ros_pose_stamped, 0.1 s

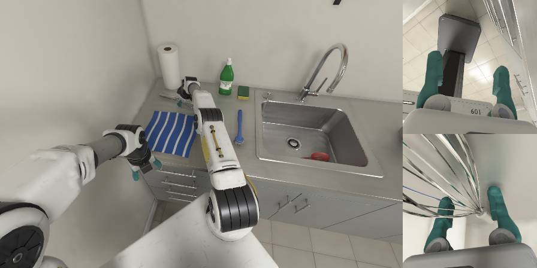R 694 -395 932, 48 1 -87, -35 92 -19, 48. L 338 -47 1043, 0 0 -100, 0 -100 0, 72. Camera 5 -45 1598, 51 -35 -79, -57 -82 0
right_pose: {position: {x: 0.6937, y: -0.3950, z: 0.9324}, orientation: {x: -0.199, y: 0.947, z: -0.047, w: 0.246}}
right_gripper: {position: 0.0477}
left_pose: {position: {x: 0.3379, y: -0.0470, z: 1.0427}, orientation: {x: -1.000, y: 0.000, z: 0.001, w: 0.001}}
left_gripper: {position: 0.0720}

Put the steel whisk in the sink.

right_pose: {position: {x: 0.6936, y: -0.3952, z: 0.9326}, orientation: {x: -0.199, y: 0.947, z: -0.048, w: 0.246}}
left_pose: {position: {x: 0.3378, y: -0.0469, z: 1.0426}, orientation: {x: -1.000, y: 0.000, z: 0.001, w: 0.000}}
